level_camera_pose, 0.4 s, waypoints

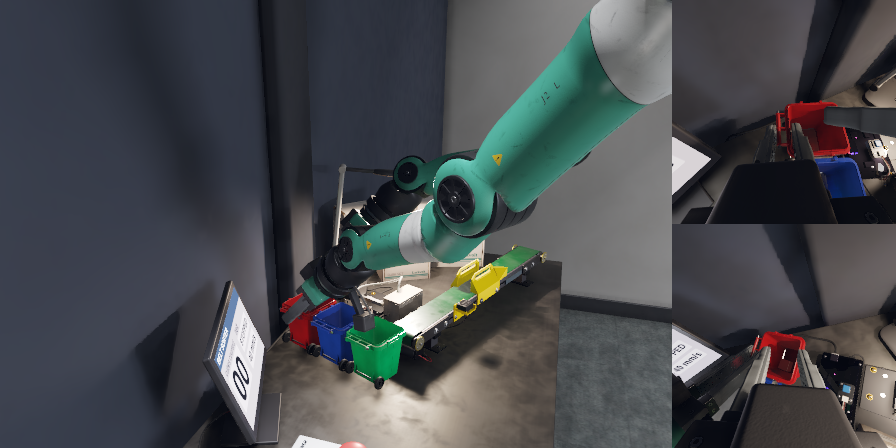R -38 450 937, -67 74 -2, 46 43 78, 34. L -80 485 884, -47 70 54, 68 -10 73, 19. Base. Camera 562, -1 35 94, 100 2 0
R491612484433574498546543578034 L480621471453570554568490573019 B500500500

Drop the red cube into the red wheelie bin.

R497610489429571500543544579034 L480620471453570554568489573040
